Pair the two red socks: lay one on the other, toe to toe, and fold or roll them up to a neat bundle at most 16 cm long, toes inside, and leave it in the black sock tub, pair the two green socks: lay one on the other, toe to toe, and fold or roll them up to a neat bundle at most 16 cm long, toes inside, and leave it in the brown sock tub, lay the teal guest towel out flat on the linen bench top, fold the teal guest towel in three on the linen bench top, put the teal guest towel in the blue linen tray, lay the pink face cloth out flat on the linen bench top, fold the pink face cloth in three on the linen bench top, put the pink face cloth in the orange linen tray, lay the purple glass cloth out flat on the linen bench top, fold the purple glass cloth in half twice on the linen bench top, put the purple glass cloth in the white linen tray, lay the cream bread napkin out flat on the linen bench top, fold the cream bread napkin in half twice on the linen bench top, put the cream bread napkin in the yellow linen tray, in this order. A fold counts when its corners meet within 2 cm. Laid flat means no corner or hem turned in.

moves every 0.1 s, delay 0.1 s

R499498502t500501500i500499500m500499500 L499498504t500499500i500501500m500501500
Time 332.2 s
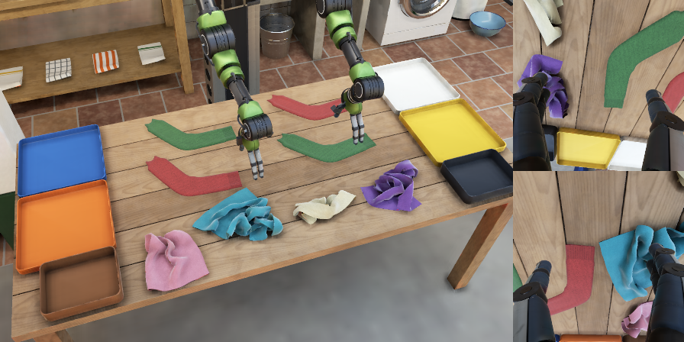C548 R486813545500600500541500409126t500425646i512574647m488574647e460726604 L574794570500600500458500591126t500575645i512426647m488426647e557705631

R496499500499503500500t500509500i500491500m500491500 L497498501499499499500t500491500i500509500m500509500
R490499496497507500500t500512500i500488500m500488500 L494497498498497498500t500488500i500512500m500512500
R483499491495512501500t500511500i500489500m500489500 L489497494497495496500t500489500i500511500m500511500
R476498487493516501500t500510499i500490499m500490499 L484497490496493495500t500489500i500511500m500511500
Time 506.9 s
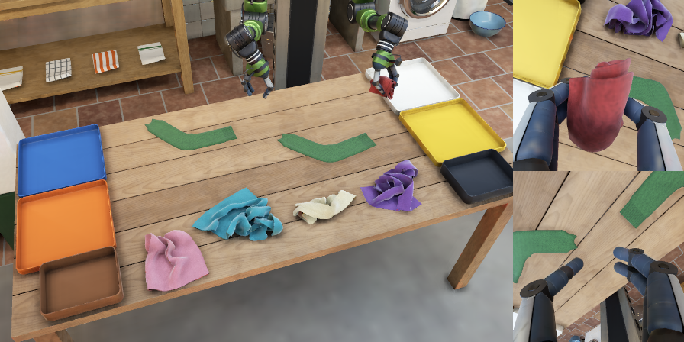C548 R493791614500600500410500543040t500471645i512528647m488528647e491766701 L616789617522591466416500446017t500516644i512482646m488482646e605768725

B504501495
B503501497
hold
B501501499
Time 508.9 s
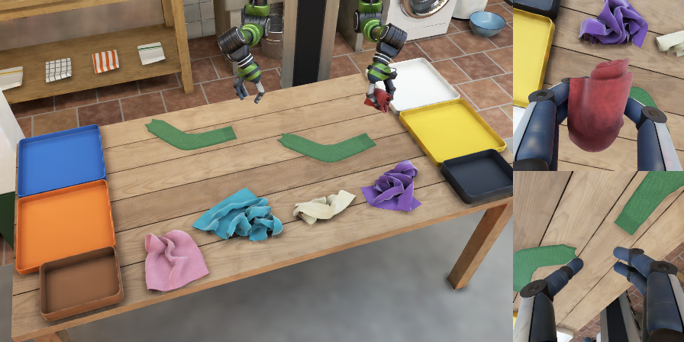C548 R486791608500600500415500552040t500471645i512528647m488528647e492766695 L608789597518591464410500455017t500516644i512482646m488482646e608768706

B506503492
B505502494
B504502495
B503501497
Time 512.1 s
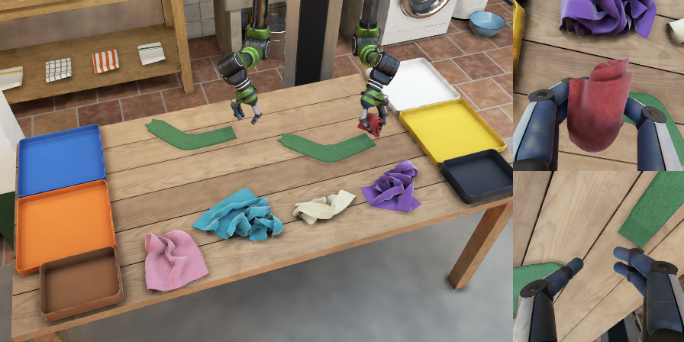C548 R483815606500600500416500555040t500471645i512528647m488528647e493791692 L605813591517591463409500459017t500516644i512482646m488482646e609793700

L502500501
L509499499
L519498497500499500500
L532497495500498500500
L542496494500497500500
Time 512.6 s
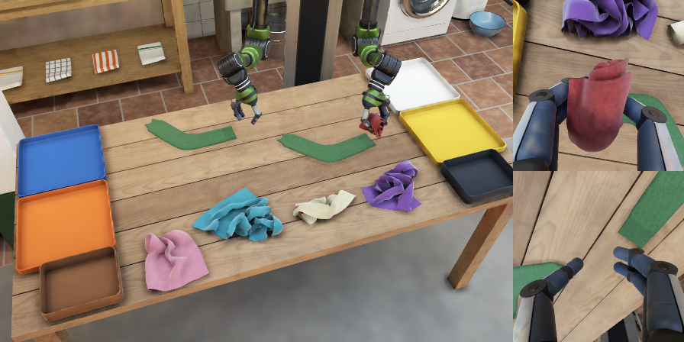C548 R483816606500600500416500555040t500471645i512528647m488528647e493791692 L607813591517591463409500459017t500516644i512482646m488482646e609793699

L549495492500497500500
L551495491500497500500
L552496490500496500500
L552497489500496499500
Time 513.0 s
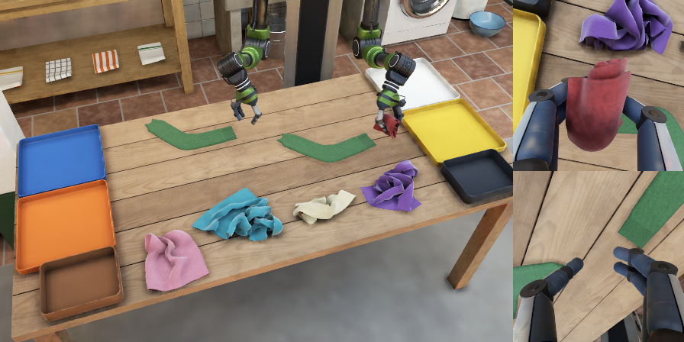C548 R483816606500600500416500555040t500471645i512528647m488528647e493791692 L621812588517591464410499456017t500516644i512482646m488482646e611793695

L552497488500496499500
L552498487500497499500
L552498485500497500500
L552498484500497500500
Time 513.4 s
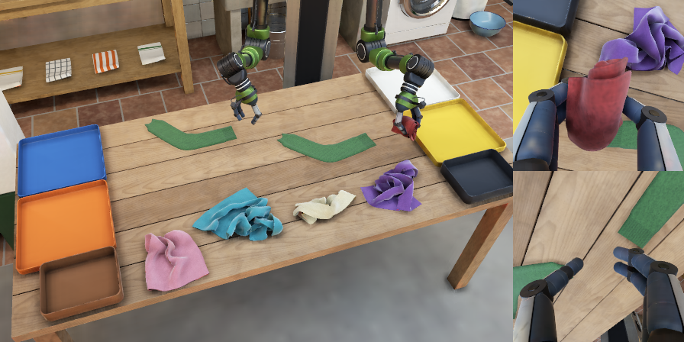C548 R483816606500600500416500555040t500471645i512528647m488528647e493791692 L638811584519591464412500452017t500516644i512482646m488482646e615792688

L551498483500496500500
L550498483500496499500
L549499481500496499500
L549499480500496499500
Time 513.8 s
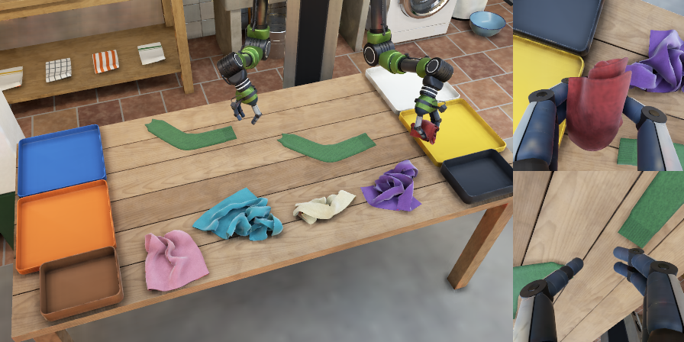C548 R483816606500600500416500555040t500471645i512528647m488528647e493791692 L655811579520592465414500449017t500516644i512482646m488482646e621789680

L549500479500495500500
L548501478499495500500
L548502478499495500500
L547503477499496499500
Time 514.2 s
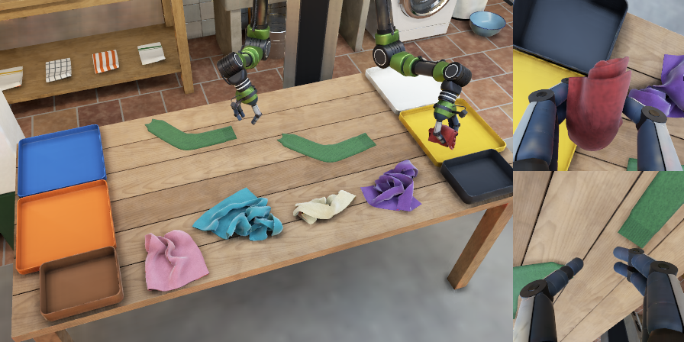C548 R483816606500600500416500555040t500471645i512528647m488528647e493791693 L671812572522592467417500445017t500516644i512482646m488482646e629785671

L546504477500496499500
L545506476500496499500
L544508475500495500500
L542512474500495500500
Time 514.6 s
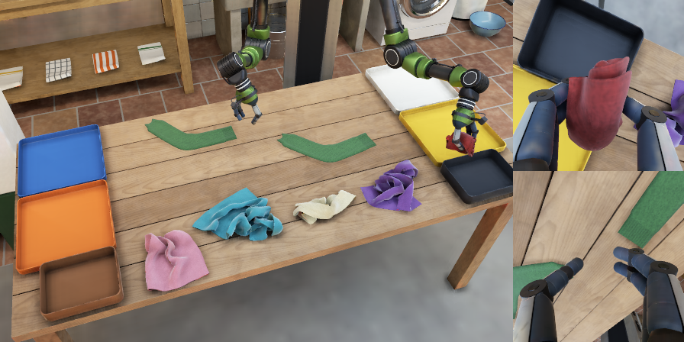C548 R483816606500600500416500555040t500471645i512528647m488528647e493791693 L686814564524592468419500441017t500516644i512482646m488482646e638778662

L536519475499495500500
L528528477499496499500
L519538482
L512544487
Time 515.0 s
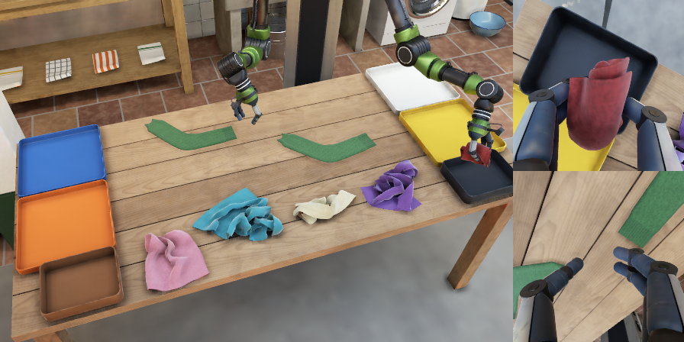C548 R483816606500600500416500555040t500471645i512528647m488528647e493791693 L699820556525592469423499437017t500516644i512482646m488482646e646770654

L506546493
L502543497
L500536500
L499527501
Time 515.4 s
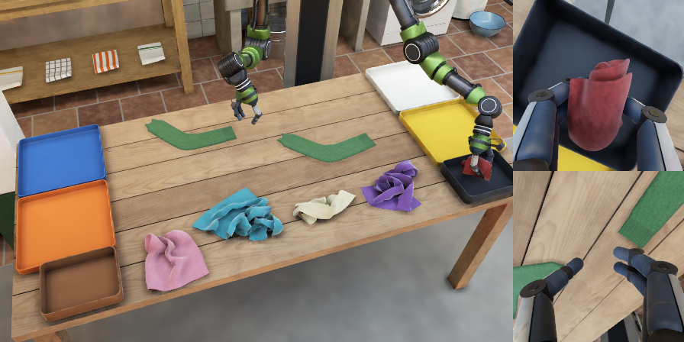C548 R483816606500600500416500555040t500471645i512528647m488528647e493791693 L702834552526591469423500436017t500516644i512482646m488482646e651763648

L499516501
hold
hold
L498500502
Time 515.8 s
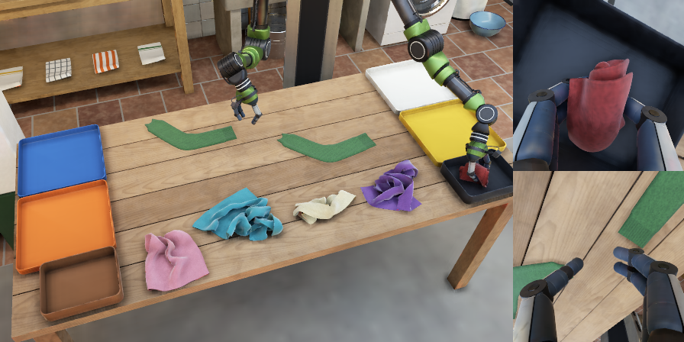C548 R483816606500600500416500555040t500471645i512528647m488528647e493791693 L702841552526591468423500436017t500516644i512482646m488482646e653758645

hold
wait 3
L497498501
hold
hold
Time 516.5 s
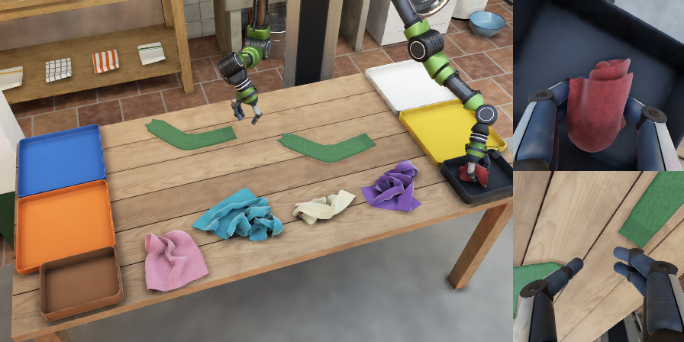C548 R483816606500600500416500555040t500471645i512528647m488528647e493791693 L702842552526591469423500436017t500516644i512482646m488482646e653759645

hold
hold
Lt500499500i500501500m500501500
Lt500517504i500483503m500483503
Lt500538503i500464502m500464502
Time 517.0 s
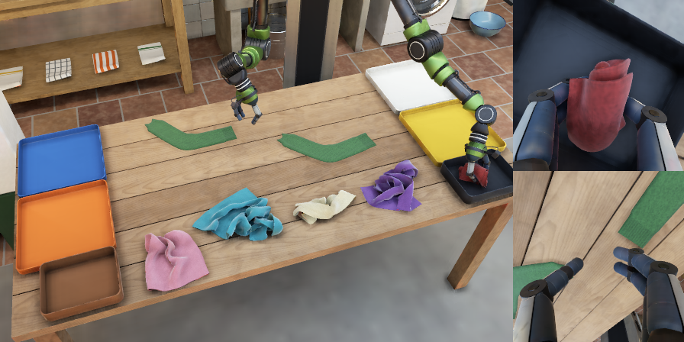C548 R483816606500600500416500555040t500471645i512528647m488528647e493791693 L702842552526591469423500436019t500517645i512481646m488481646e652759646

Lt500542500i500461500m500461500
Lt500531497i500471497
Lt500515497i500486497m500486497
Lt500505499
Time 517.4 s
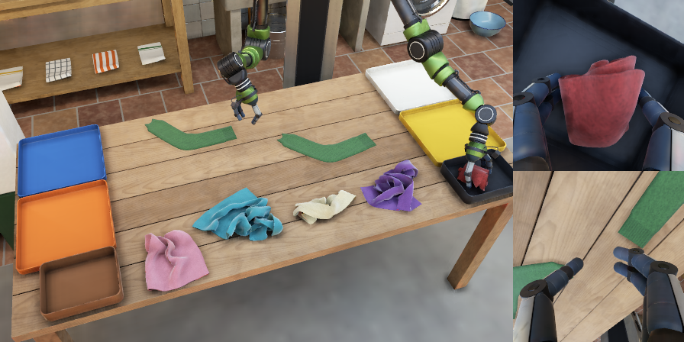C548 R483816606500600500416500555040t500471645i512528647m488528647e493791693 L702842552526591469423500436100t500560646i512442647m488442648e652759646

Lm500498499
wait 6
L498492502
L498485504
L497475505
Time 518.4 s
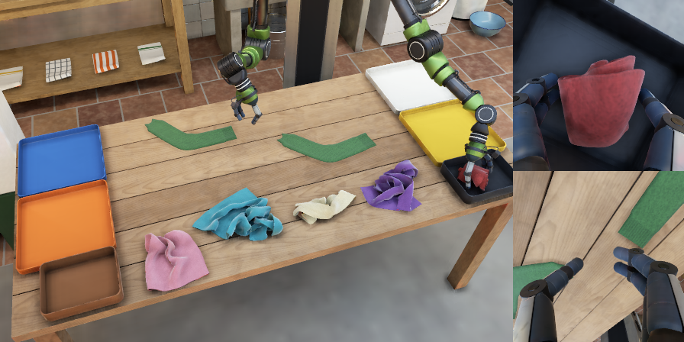C548 R483816606500600500416500555040t500471645i512528647m488528647e493791693 L702841552526591469423500436106t500562646i512439646m488439647e652759646

L495469507
L494465509
L492464510
L491464511
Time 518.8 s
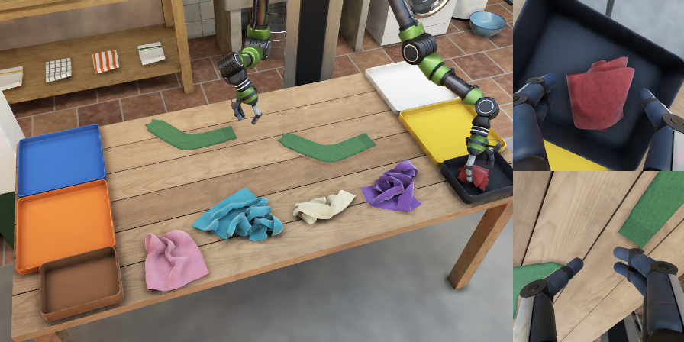C548 R483816606500600500416500555040t500471645i512528647m488528647e493791693 L701833553526591468423500436106t500562646i512439646m488439647e649766651

L490465512
L490467513
L490470513
L491476511
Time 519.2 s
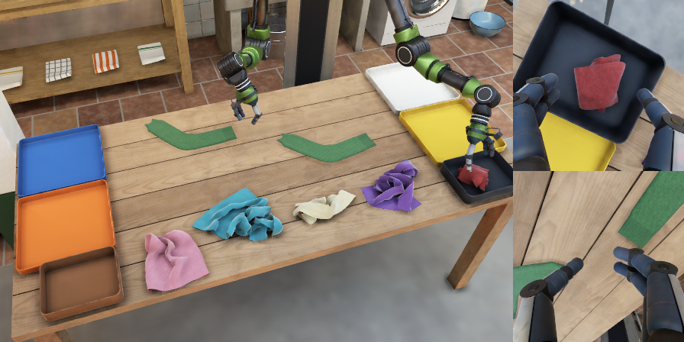C548 R483816606500600500416500555040t500471645i512528647m488528647e493791693 L698822557526591468423500436106t500562646i512439646m488439647e645771655

L493481509
L495488506
hold
hold
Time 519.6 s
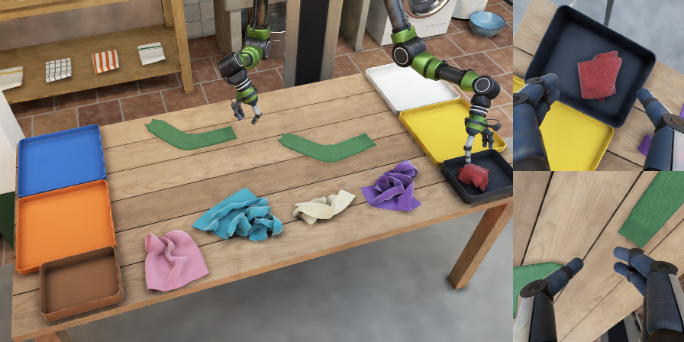C548 R483816606500600500416500555040t500471645i512528647m488528647e493791693 L695815560526591468423500436106t500562646i512439646m488439647e643774658

hold
hold
R506501501t500495500i500505500m500505500 L491497507501500501500t500492500i500509500m500509500
R514502501 L480496513502501502500t500489500i500513500m500512500
R525503501500499500500 L467496522504502503500t500489500i500513500m500512500
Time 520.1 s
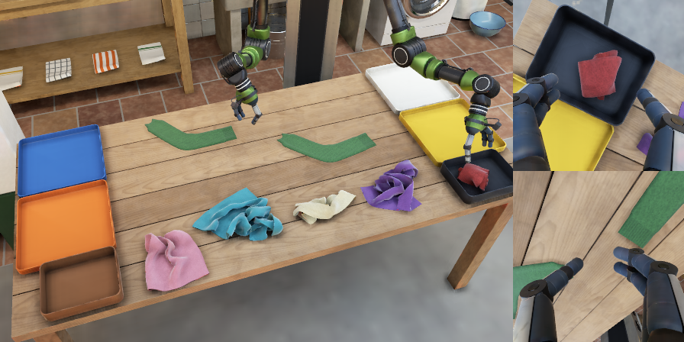C548 R483816606500600500416500555042t500470645i512529647m488529647e493791693 L695815560526591469423500436103t500561646i512441646m488441647e643774658

R532504501 L457496528505503504500t500489500i500513500m500512500
R537505501500498500500 L450495532506503504500t500489500i500513500m500512500
R538506502 L447496533507504505500t500489500i500513500m500512500
R537506502499498499500 L445497532507504505500t500488500i500505500m500511500
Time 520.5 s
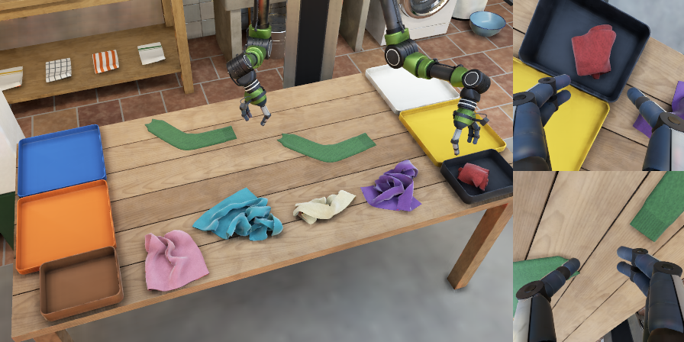C548 R493817606499600500416499554049t500466645i512533647m488533647e495792695 L683814568522594472422500438072t500546646i512457646m488456647e636780664

R536507502500498499500 L444498532507504505500t500495500i500505500m500505500
R534507502500498499500 L444498531507503505500t500495500i500503500m500504500
R532508502500498499500 L444498531507503505500t500498499
R530508502 L444499530507504505500t500494499i500504500m500505500
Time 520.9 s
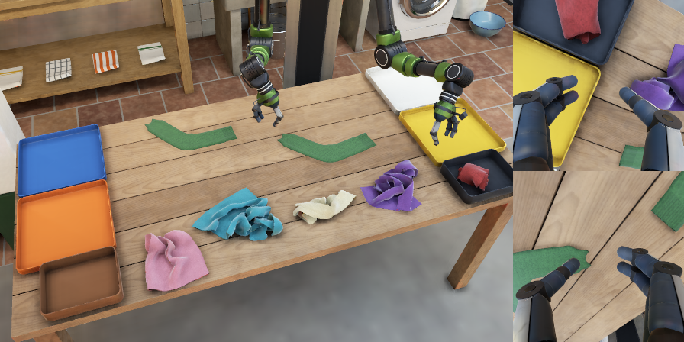C548 R505819606500600500415500552050t500466645i512533647m488533647e497792697 L665813577516596478419500441055t500537646i512465646m488465647e628785671

R528508502 L444501530507504505500t500498500i500501500m500501500
R527509502499499500500 L445504529506504504500
R526509502 L444507528506503504500
R525510503500498500500 L444511527506503504500
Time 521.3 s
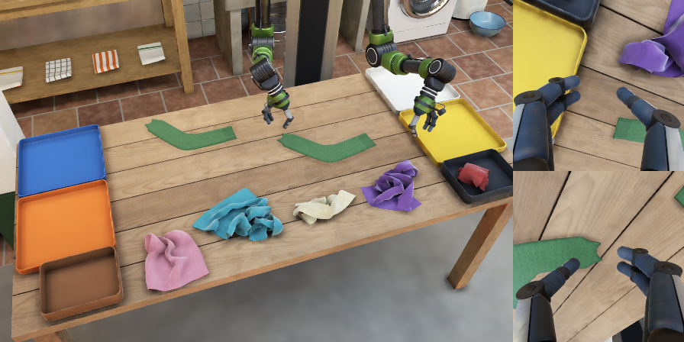C548 R514822607500600500414500551050t500466645i512533647m488533647e499792698 L647813587510598485417500445049t500534645i512467646m488468647e621789678

R524511503 L444514526506503504500
R522511502 L445517525506504504500
R521511502 L446520524505504504500
R519511502 L446522522505504504500
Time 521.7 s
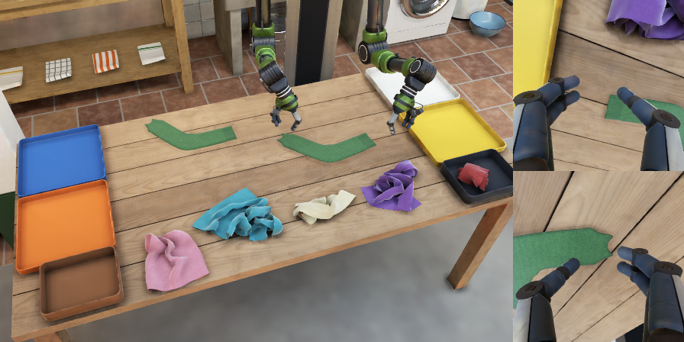C548 R522826607500600500413499550050t500466645i512533647m488533647e500793699 L629818595506599491415501448050t500534646i512467646m488467647e615791686

R518511503499499499500 L447524521505503504500
R516511503 L450524520505503503500
R513511503 L454523518505503503500
R510509502 L462519515
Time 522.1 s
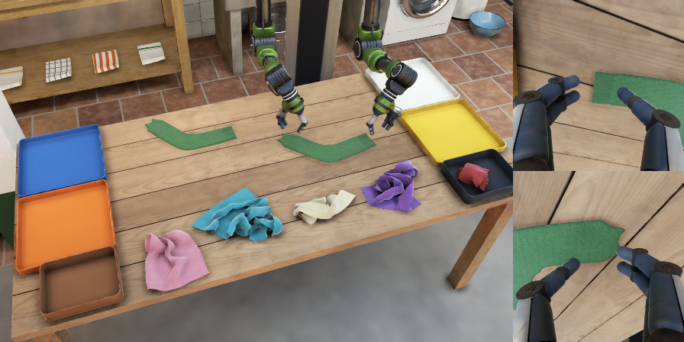C548 R528829608500600500413500549050t500466645i512533647m488533647e500793700 L612825601502600497413500451050t500534646i512467646m488467647e611793694

R507507502500499500500 L470515511503502502500
L481509507
R502502501
R501500501
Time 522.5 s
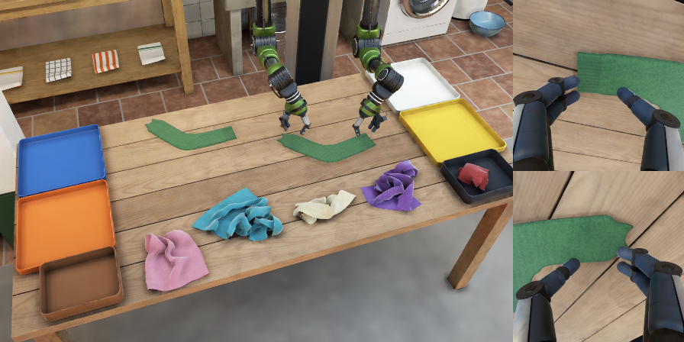C548 R531832608500600500413500548050t500466645i512533647m488533647e500793701 L601831605500600500412501453050t500534646i512467646m488467647e609793697

hold
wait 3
L501500501
hold
hold
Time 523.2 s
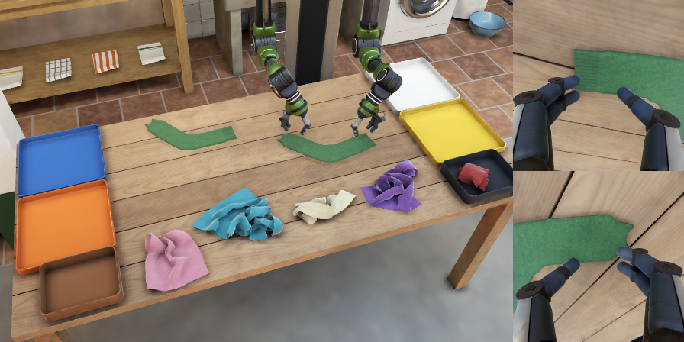C548 R531832608500600500412500548050t500466645i512533647m488533647e500793701 L600831605500600501412500453050t500534646i512467646m488467647e609793697

hold
R500503501 L501503500
R501506501 L501507500
R502512501 L502512500
R502515501 L502516501
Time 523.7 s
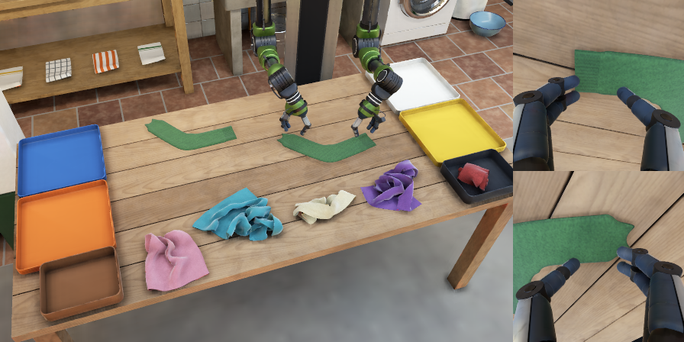C548 R531833608500600500412500548050t500466645i512533647m488533647e500793701 L600832605500600501412500453050t500534646i512467646m488467647e609793698

R502518501 L502518501
R501519502 L501519501499499500500
R500519501 L501519501
R500519501 L500519501
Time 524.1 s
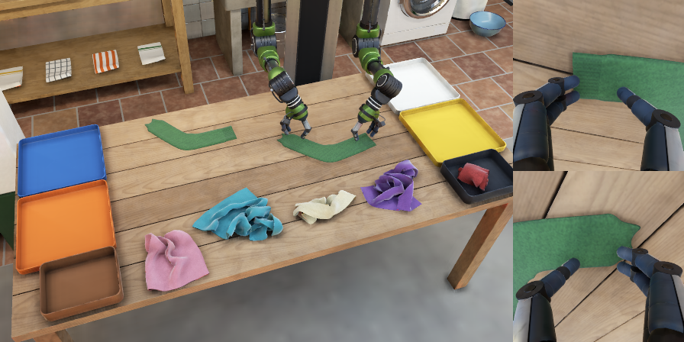C548 R532838608500600500412500548050t500466645i512533647m488533647e500793701 L601838605500600501412500453050t500534646i512467646m488467647e609793698

R500516501500501500500 L500516501
R500512501 L500512500
L500507501
hold
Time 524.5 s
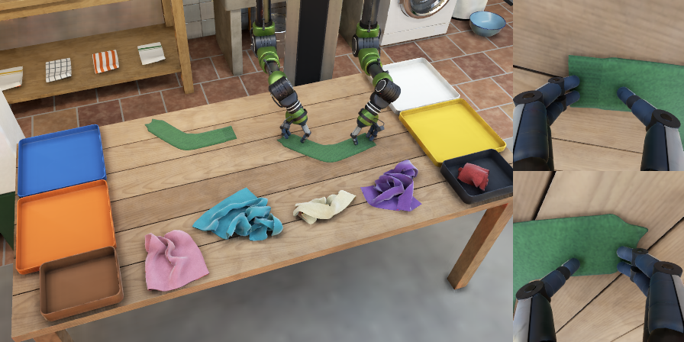C548 R532844609500600500413500549050t500466645i512533647m488533647e500793702 L601844605500600500412500452050t500534646i512467646m488467647e609793699

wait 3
Ri500501500
Rt500504500i500496500m500496500 Lt500496500i500504500m500504500
R503501499i500495500m500495500 L497500499t500495500m500505500
R506501498t500505500 L494500497t500495500i500505500
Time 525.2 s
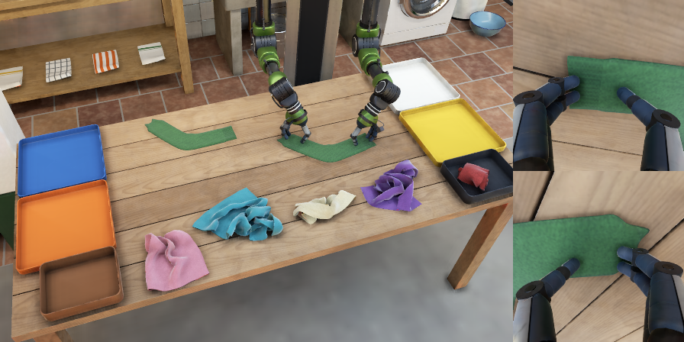C548 R532844609500600500413500549049t500467645i512533646m488533647e500793702 L601844605500600500412500452049t500533646i512467646m488468647e609793699

R508502496t500505500i500495500m500495500 L492500496t500495500i500505500m500505500
R509502496t500504500i500495500m500495500 L491501496t500495500i500505500m500505500
R509502496t500504500m500495500 L490500496t500495500i500504500m500505500
R509502496t500504500i500495500m500495500 L490500496t500495500i500504500m500505500
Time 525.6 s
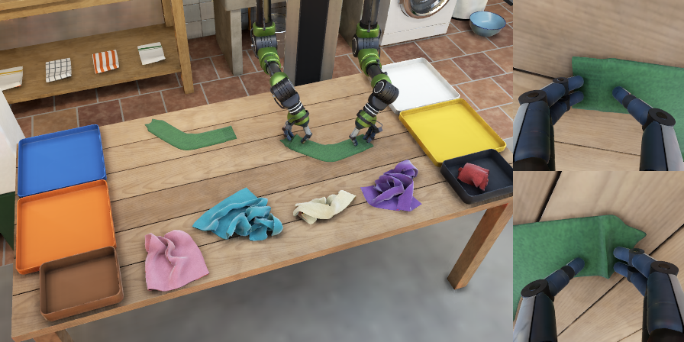C548 R534844607500600500413500549037t500473645i512527646m488527647e501793700 L599844604500600500412500452037t500527646i512473646m488473647e609793698

R507502497t500504500i500496500m500495500 L493500497t500495500i500504500m500505500
Rt500504500i500496500m500495500 Lt500495500i500504500m500505500
Rt500503500i500496500m500495500 Lt500495500i500504500m500505500
Rt500503501i500496501 Lt500495500i500504500m500505500
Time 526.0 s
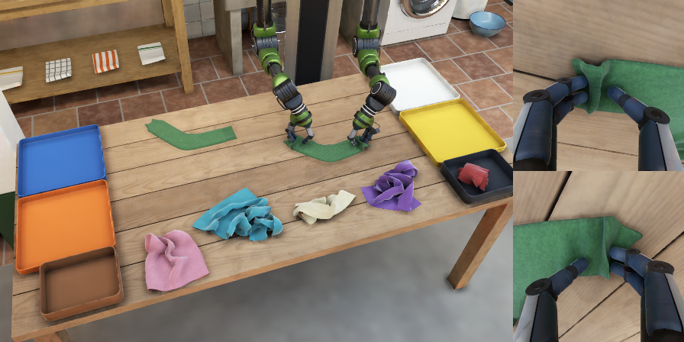C548 R536845606500600500413500549027t500479645i512523646m488522646e501792699 L597844603500600500412500452025t500520645i512477646m488479646e609793697

Rt500503501i500496501m500496501 Lt500495500i500504500m500505500
Rt500504500i500496500m500496500 Lt500495500i500504500m500505500
Rt500505500i500495500m500495500 Lt500495500i500504500m500505500
Rt500505500i500495500m500495500 Lt500495500i500504500m500505500
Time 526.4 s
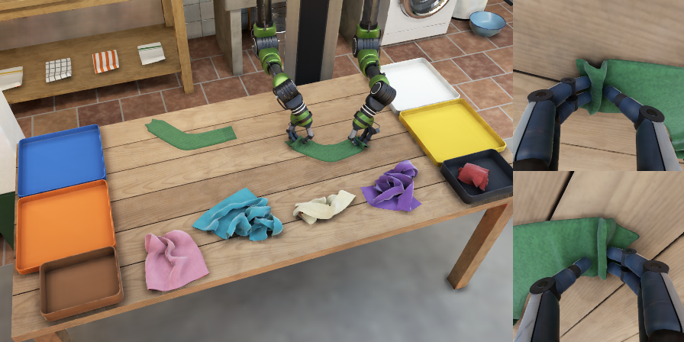C548 R536844606500600500413500549019t500482645i512519647m488518647e501792699 L597844602500600500412500452015t500515645i512482646m488484646e609793697

Rt500504500i500495500m500495500 Lt500495500i500504500m500505500
Rt500504500i500495500m500495500 Lt500495500i500504500m500505500
Rt500504500i500495500m500495500 Lt500495500i500504500m500505500
Rt500504500i500496500m500495500 Lt500495500i500504500m500505500
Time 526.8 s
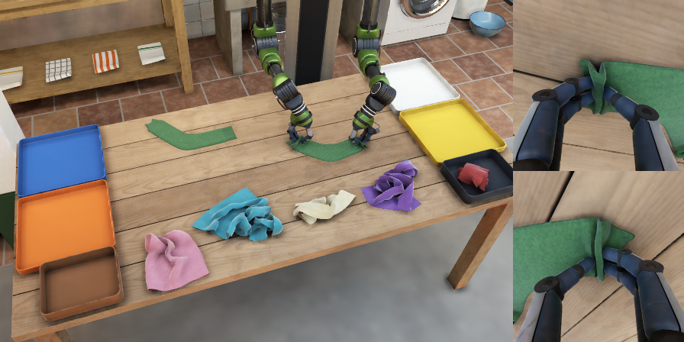C548 R536844606500600500413500549009t500487645i512513646m488512647e501792699 L597844602500600500412500452005t500510646i512486646m488489647e609793697

Rt500504500i500496500m500495500 Lt500494499i500504500m500506499
Rt500504500i500496500m500495500 Lt500498499i500505500m500506499
Rt500505500i500496500m500495500 Li500505500m500507499
Rt500499500i500496500m500494500 Li500506499m500502499
Rt500500499i500495500m500494499 Li500507499
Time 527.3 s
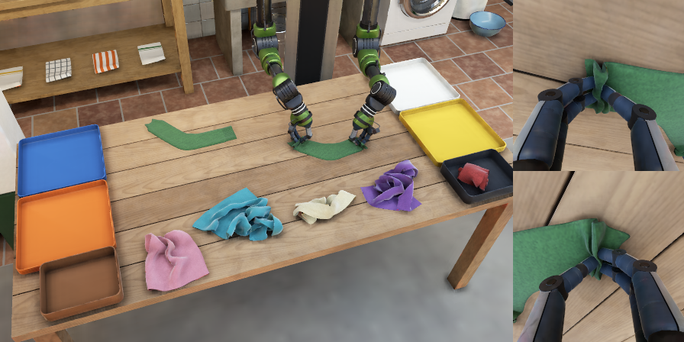C548 R536844606500600500413500549000t500491646i512508647m488508647e501792699 L597844603500600500412500452001t500509646i512490647m488493648e609793697

Rt500500499i500495500m500499499 Lt500498499i500507499
Ri500494500m500500499
Rt500502499i500498499m500497499 Lt500496498i500503498m500503499
Rt500505498i500497498m500494498 Lt500492497i500505497m500506498
Rt500509497i500495497m500491497 Lt500490496i500507497m500508497
Lt500490496i500507497m500507497
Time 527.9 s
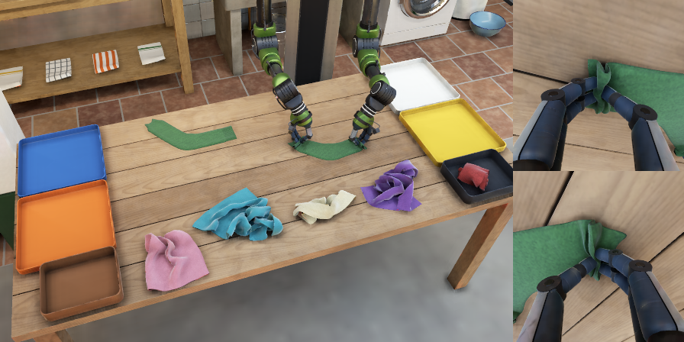C548 R536844606500600500413500549000t500489645i512504647m488505647e501792699 L597844602500600500412500452000t500509646i512492647m488493647e609793697

Rt500508497
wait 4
R499497501 L500496501
R499491501 L500490501
R499482501 L500481501
R500474501 L499474501
R500469501 L499470501
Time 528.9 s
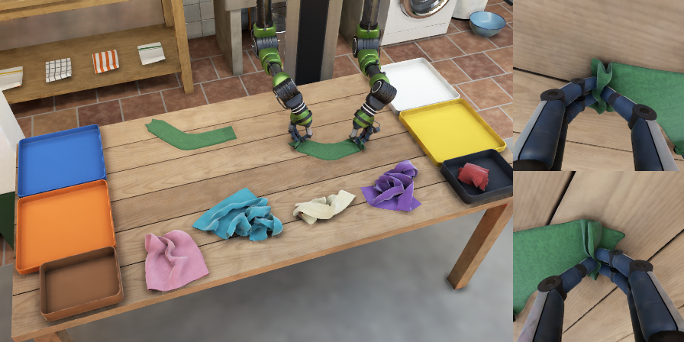C548 R536842606500600500413500549000t500490645i512504646m488505647e501792699 L597842602500600500412500452000t500508646i512492647m488493647e609793697

R500468501 L499469501
R500473501 L500474500
R500480501 L500480500
L500488500
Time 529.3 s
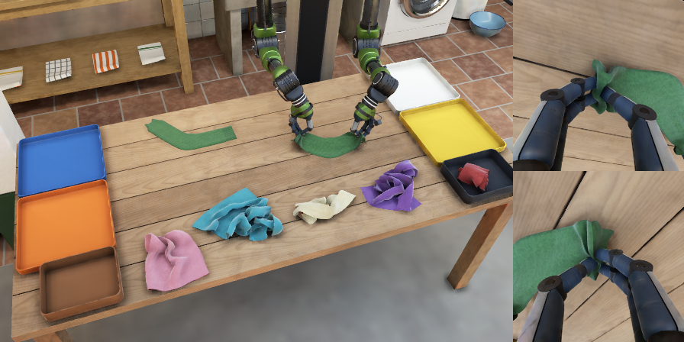C548 R536833606500600500413500549000t500490645i512504646m488505647e502792698 L596832603500600500412500452000t500508646i512492647m488493647e609793696

R500494500
hold
hold
hold
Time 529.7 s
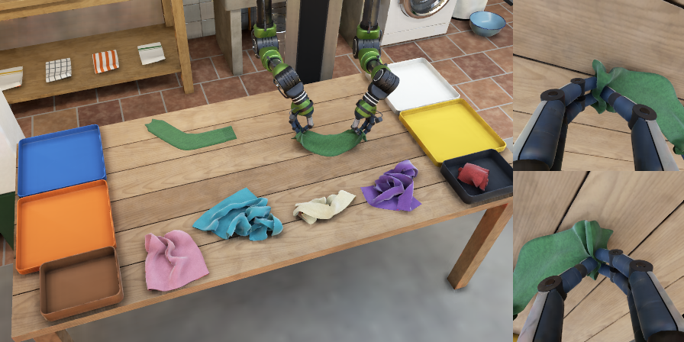C548 R536830606500600500413500549000t500490645i512504646m488505647e502792697 L596830602500600500412500452000t500508646i512492647m488493647e609793695

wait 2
R500499501 L500499501
R500495501e500496499 L500495501e500496499
R500488501e500489499 L500488501e500489499
R500478501e500481499 L500479501e500481499
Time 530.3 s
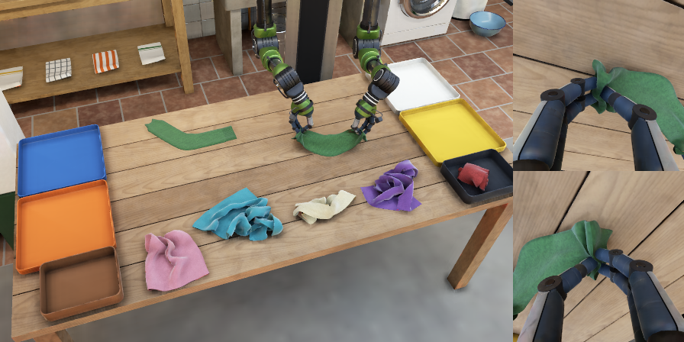C548 R536830606500600500413500549000t500490645i512504646m488505647e502792697 L596829602500600500412500452000t500508646i512492647m488493647e609793695

R499470501e500475499 L500470501e500475498
R499467501e500472498 L500466501e500472498
R499467501e500471498 L500467501e500471498
R500470501e500471499 L500470501e500471499
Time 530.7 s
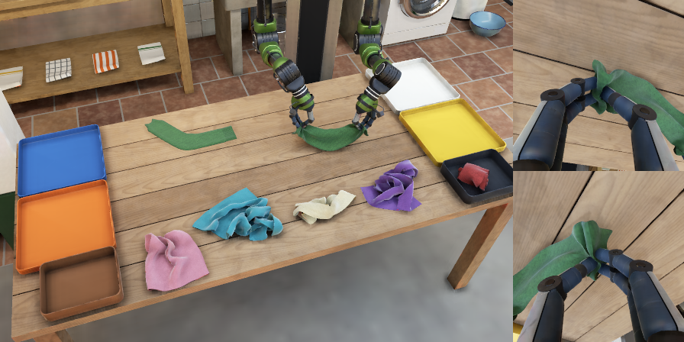C548 R536822606500600500413500549000t500490645i512504646m488505647e502785697 L597821602500600500412500452000t500508646i512492647m488493647e609786695

R500470501e500471499 L500470501e500471499
R500471501e500471499 L500471501e500471499
R500471501e500471499 L500471501e500471500
R500474501e500471500 L500475501e500471500
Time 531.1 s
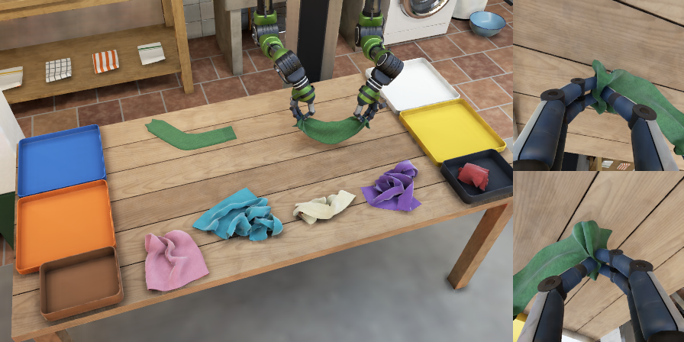C548 R536812606500600500413500549000t500490645i512504646m488505647e502776697 L597812602500600500412500452000t500508646i512492647m488493647e609777695

R500481501e500475501 L499481501e500475501
hold
hold
hold
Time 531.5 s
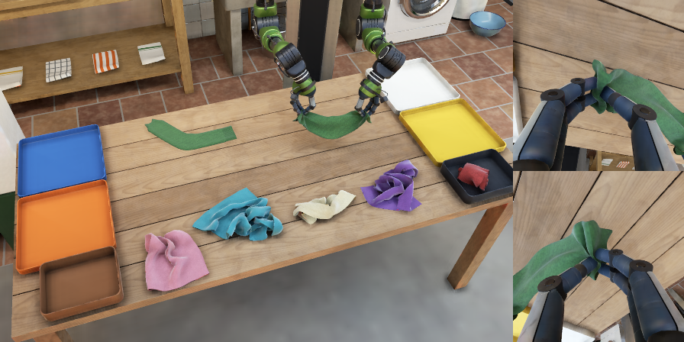C548 R536805606500600500413500549000t500490645i512504646m488505647e502768697 L596805602500600500412500452000t500508646i512492647m488493647e609768695

hold
hold
hold
B499497501
B498492503
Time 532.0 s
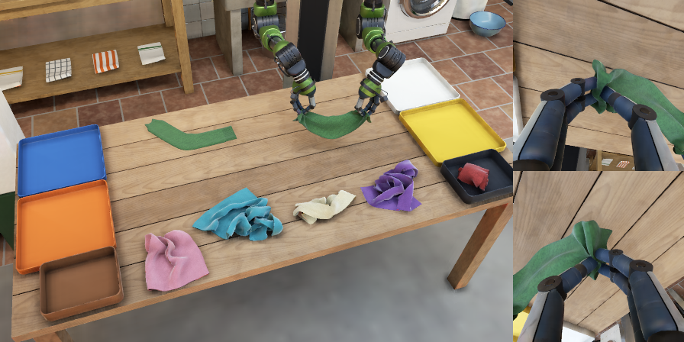C548 R536805606500600500413500549000t500490645i512504646m488505647e502767697 L596805602500600500412500452000t500508646i512492647m488493647e609768695

B497485505
B496478508
L497498502 B494471510
B492465512
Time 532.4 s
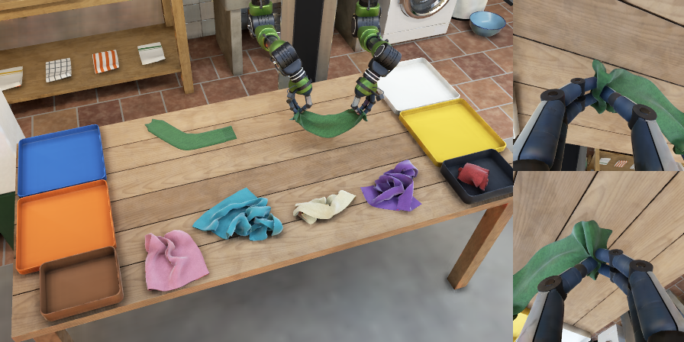C548 R532805608500600500412500547000t500490645i512504646m488505647e496767698 L592805605500600500413500451000t500508646i512492647m488493647e604768698

B491459514
B491453517
B490448518
B488444520
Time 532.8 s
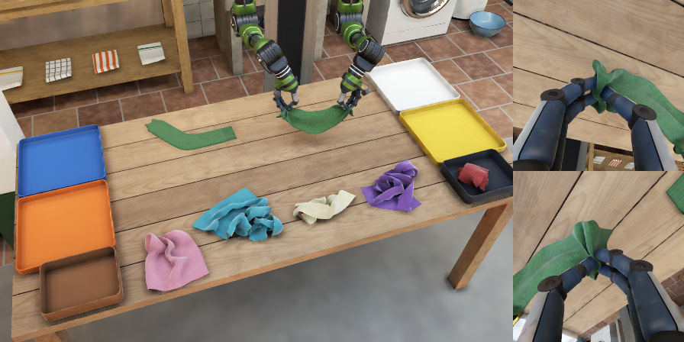C548 R518805612500600500410500543000t500490645i512504646m488505647e480767700 L579805612500600500415500447000t500508646i512492647m488493647e587768704

B488441521
B488437522
B487434523
B486432524
